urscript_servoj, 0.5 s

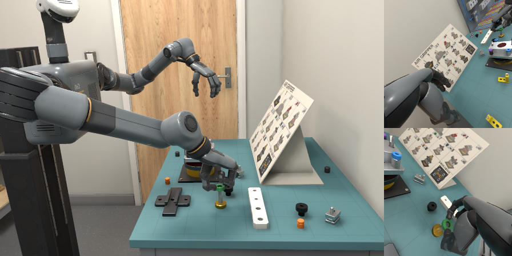R joints 73 87 -93 119 59 -34 47, 579 -252 54, -1 0 -100, 94 34 -1, 10, tips 17 27 107, 25 64 109, 6 45 64, -13 42 57. L joints 17 72 5 128 78 -82 17, 516 291 221, 0 0 -100, -91 43 0, 60, tips 17 -8 124, 27 -84 125, 6 -85 125, -16 -85 121. Torso joints 626. Base. Camera 595 -1046 467, -10 95 -28, 99 9 -6
servoj([1.2774, 1.5242, -1.6187, 2.0840, 1.0251, -0.5866, 0.8200]) # right
rq_move(227) # right
set_thumb([0.017, 0.027, 0.107]) # right
set_index([0.025, 0.064, 0.109]) # right
set_middle([0.006, 0.045, 0.064]) # right
set_ring([-0.013, 0.042, 0.057]) # right
servoj([0.2943, 1.2489, 0.0948, 2.2256, 1.3621, -1.4362, 0.2970]) # left
rq_move(97) # left
set_thumb([0.017, -0.008, 0.124]) # left
set_index([0.027, -0.084, 0.125]) # left
set_middle([0.006, -0.085, 0.125]) # left
set_ring([-0.016, -0.085, 0.121]) # left
set_torso([0.626])
set_base([0.000, 0.000, 0.0000])

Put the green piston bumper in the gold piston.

servoj([1.2503, 1.5067, -1.6208, 2.0679, 0.9838, -0.5707, 0.8429]) # right
rq_move(255) # right
set_thumb([0.018, 0.033, 0.105]) # right
set_index([0.025, 0.055, 0.105]) # right
set_ring([-0.013, 0.041, 0.057]) # right
rq_move(98) # left
set_thumb([0.017, -0.009, 0.124]) # left
set_index([0.027, -0.085, 0.125]) # left
set_base([0.000, 0.000, -0.0002])
